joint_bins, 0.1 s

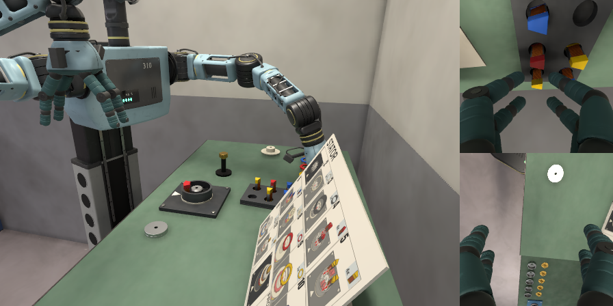R joints 109 78 -74 123 113 -115 23, 341 -305 321, 0 0 -100, 88 47 0, 112, tips 19 -66 131, 19 66 131, -19 66 131, -19 -66 131. L joints 92 15 -113 54 83 -60 -29, 684 153 84, 40 11 -91, -27 96 0, 28, tips 18 22 131, 19 -22 131, -19 -22 131, -19 22 131. Torso joints 729. Base. Camera 867 -594 451, -53 77 -35, 82 57 0

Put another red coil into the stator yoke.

128 128 128 128 128 128 128 255 128 128 128 128 128 128 128 128 128 128 128 128 126 128 128 127 127 130 128 64 128 128 128 128 128 128 128 128 128 128 128 128 128 128 128 128
